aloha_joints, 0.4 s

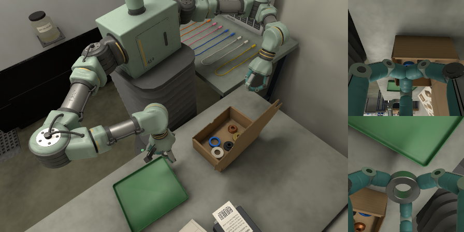R joints 98 53 -110 132 -123 92 63, 370 -235 121, 0 0 -100, -98 21 0, 36, tips 0 -30 135, 21 11 132, -21 12 132. L joints 65 61 -65 115 -108 90 52, 430 220 149, 0 -47 -88, 87 44 -23, 0, tips 0 7 132, 6 -3 133, -5 -3 133. Torso joints 360. Base. Camera 719 -405 869, -49 34 -80, 68 72 -12
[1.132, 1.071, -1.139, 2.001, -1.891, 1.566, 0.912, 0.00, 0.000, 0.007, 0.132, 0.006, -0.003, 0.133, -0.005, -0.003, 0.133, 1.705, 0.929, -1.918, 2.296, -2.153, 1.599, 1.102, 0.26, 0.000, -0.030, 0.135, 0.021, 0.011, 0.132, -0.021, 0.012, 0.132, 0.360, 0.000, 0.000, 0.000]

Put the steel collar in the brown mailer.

[1.126, 1.071, -1.139, 2.001, -1.893, 1.560, 0.912, 0.00, 0.000, -0.002, 0.125, -0.008, 0.004, 0.122, 0.009, 0.005, 0.122, 1.668, 0.601, -1.835, 2.173, -2.114, 1.614, 1.240, 0.15, 0.000, -0.009, 0.123, -0.007, -0.002, 0.109, 0.006, -0.003, 0.110, 0.362, 0.000, 0.000, 0.000]
